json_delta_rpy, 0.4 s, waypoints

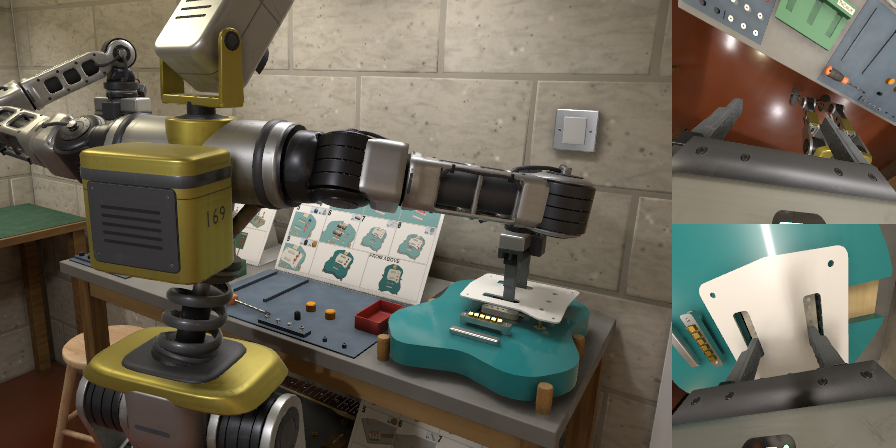R 433 -444 93, 0 0 -100, 97 -24 0, 64. L 305 371 322, 0 0 -100, 0 -100 0, 110. Base. Camera -687 -487 503, 90 34 -26, 36 -93 1

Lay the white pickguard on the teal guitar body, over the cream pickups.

{"right": {"position": {"x": 0.3, "y": 0.1, "z": -17.3}, "grip": 0.49}}
